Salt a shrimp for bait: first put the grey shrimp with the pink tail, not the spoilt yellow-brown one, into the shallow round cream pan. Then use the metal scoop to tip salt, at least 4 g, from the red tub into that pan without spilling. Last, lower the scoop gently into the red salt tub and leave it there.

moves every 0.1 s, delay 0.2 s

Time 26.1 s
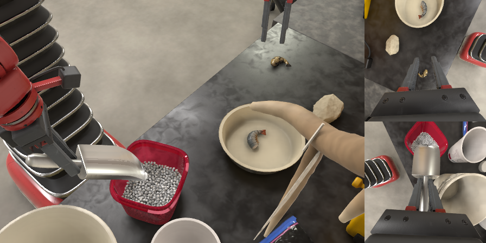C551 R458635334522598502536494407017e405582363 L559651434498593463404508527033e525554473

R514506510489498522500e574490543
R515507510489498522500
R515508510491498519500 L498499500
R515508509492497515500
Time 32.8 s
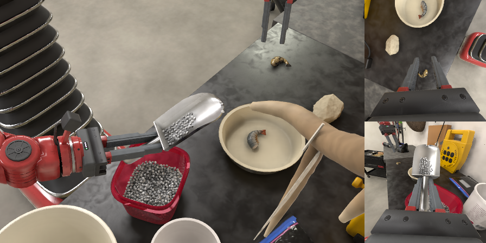C551 R494646355592523532532502405017e398619370 L560651434498593463404508527033e525555473

R517491513492500521500
R515490511491500522500
R517488511490500522500
R518488510490501523500
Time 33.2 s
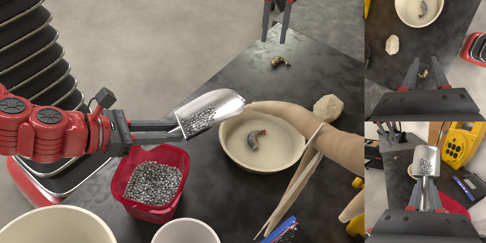C551 R502646361586541530532502405017e404615373 L560651434498593463404508528033e525555473

R517491509488501522500
R515494506486502520500
R513499503483502517500
R512502501481501516500
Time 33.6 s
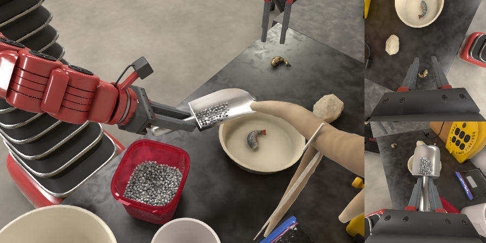C551 R508643364573564524532500405017e415602375 L560651434498593463404508528033e525555473

R511506501479501515500
R511507502478501515500
R512507503478501514500
R513507503478500514500
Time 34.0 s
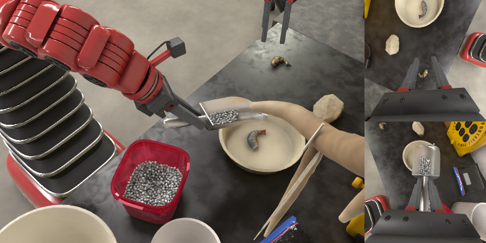C551 R512644365560580510531488406017e428594382 L560651434498593463404508527033e525554473

R513508505478500514500
R512510506478499514500
R512506506477495511500
R510504504477491509500
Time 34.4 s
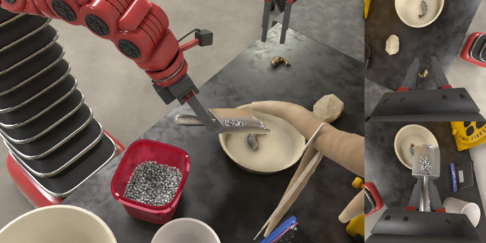C551 R517647365546588490534472410017e441589395 L560651434498593463404508527033e525554473

R510500502477488506500
R509500502478487506500
R508501502478486506500
R509501504478486505500
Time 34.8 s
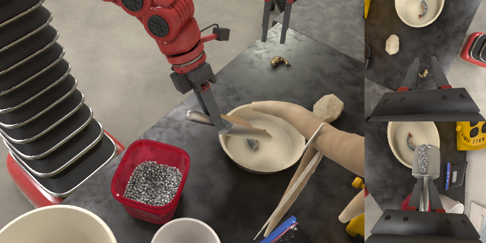C551 R521649366537588472544456421017e450588408 L560651434498593463404508527033e525554473

R509500506478486505500
R509499506478486504500
R507498507478486503500
R506497508478486501500
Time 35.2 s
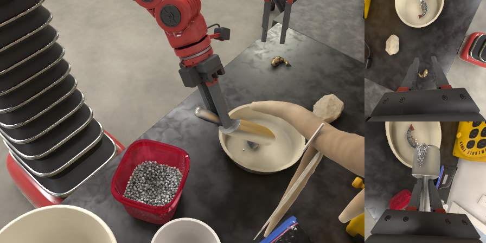C551 R524650367537582457558443441017e452591416 L560651434498593463404508527033e525554473

R504497509478487500500
R504496510477487500500
R504496511477487500500
R502498511477487500500
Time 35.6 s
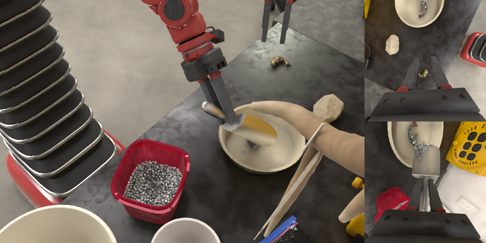C551 R527650369541572444567434465017e450598422 L560651434498593463404508528033e525554473

R502498512478487499500
R501498513478487498500
R499500514477488498500
R498500514477488497500
